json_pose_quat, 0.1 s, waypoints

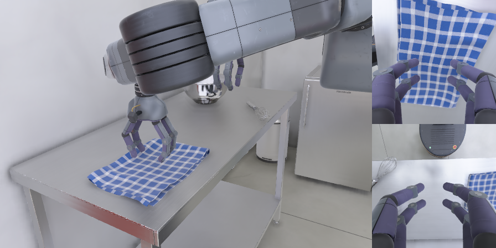R 459 -120 200, 0 0 -100, 0 100 0, 42, tips 22 -31 176, 22 30 176, -22 30 176, -22 -30 176. L 548 236 62, 0 0 -100, 98 18 0, 71, tips 22 46 176, 22 -44 176, -22 -44 176, -22 44 176. Camera 16 858 453, 51 -78 -35, -85 -53 -4
{"right": {"position": [0.459, -0.120, 0.200], "rotation": [0.001, -0.001, 1.000, 0.000], "gripper": 0.042, "thumb": [0.022, -0.031, 0.176], "index": [0.022, 0.030, 0.176], "middle": [-0.022, 0.030, 0.176], "ring": [-0.022, -0.030, 0.176]}, "left": {"position": [0.548, 0.236, 0.062], "rotation": [0.001, 0.641, 0.767, 0.001], "gripper": 0.071, "thumb": [0.022, 0.046, 0.176], "index": [0.022, -0.044, 0.176], "middle": [-0.022, -0.044, 0.176], "ring": [-0.022, 0.044, 0.176]}}

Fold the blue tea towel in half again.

{"right": {"position": [0.460, -0.120, 0.200], "rotation": [-0.001, -0.001, 1.000, 0.001], "thumb": [0.022, -0.030, 0.176], "index": [0.022, 0.029, 0.176], "middle": [-0.022, 0.029, 0.176]}, "left": {"position": [0.536, 0.267, 0.069], "rotation": [-0.002, 0.523, 0.852, 0.000], "gripper": 0.034, "thumb": [0.022, 0.026, 0.176], "index": [0.022, -0.025, 0.176], "middle": [-0.022, -0.025, 0.176], "ring": [-0.022, 0.024, 0.176]}}
